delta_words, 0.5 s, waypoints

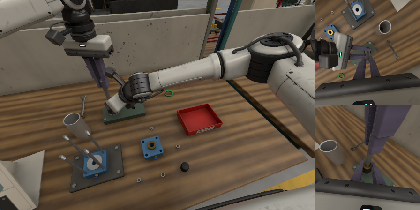R -199 415 381, -59 71 39, 55 0 84, 30. L -201 306 382, 0 100 0, -99 0 13, 15. Base. Camera 495, 0 74 67, 100 0 0

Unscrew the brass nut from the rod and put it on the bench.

R right 0 tipaway 0 close 19 L right 1 up 4 near 1 tipaway 0 open 13 B499500500
